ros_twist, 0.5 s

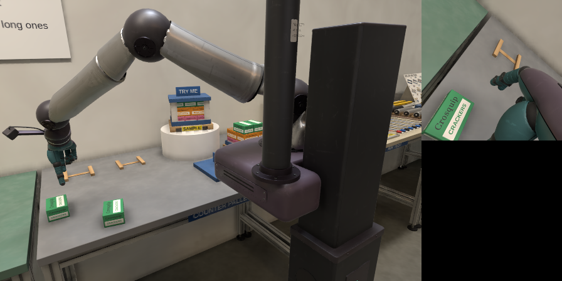R 503 510 946, 0 0 -100, 100 0 0, 96, tips 15 -12 123, 24 104 125, 6 107 126, -10 40 66, -22 39 59. Base. Camera -393 491 1275, 83 -48 -29, -51 -86 -3

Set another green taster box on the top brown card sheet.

twist: {linear: {x: 0.002, y: 0.028, z: -0.075}, angular: {x: 0.00, y: 0.00, z: 0.00}}
gripper: {position: 0.096}
thumb: {thumb_x: 0.000, thumb_y: 0.000, thumb_z: 0.000}
index: {index_x: 0.000, index_y: 0.000, index_z: 0.000}
middle: {middle_x: 0.000, middle_y: 0.000, middle_z: 0.000}
ring: {ring_x: 0.000, ring_y: 0.000, ring_z: 0.000}
little: {little_x: 0.000, little_y: 0.000, little_z: 0.000}
cmd_vel: {linear: {x: 0.000, y: 0.000}, angular: {z: 0.000}}
